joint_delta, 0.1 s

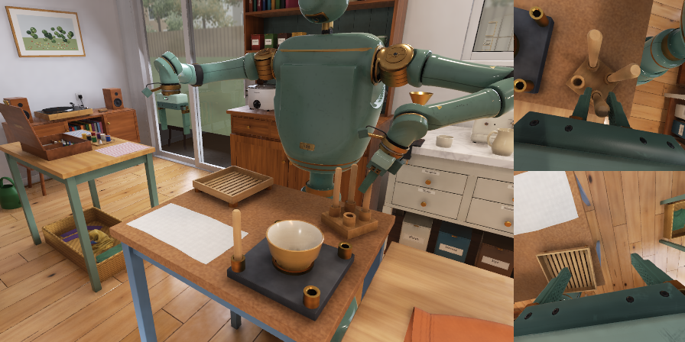R joints 69 69 -59 107 127 -124 79, 422 -383 1089, 0 0 -100, 0 -100 0, 110. L joints 44 82 -64 133 105 -69 -25, 294 262 984, 1 -41 -91, -100 -2 0, 29. Torso joints 414. Base. Camera 1102 479 1334, -75 -55 -36, -59 81 -1

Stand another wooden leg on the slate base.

L500500500499501500499471 B500500500
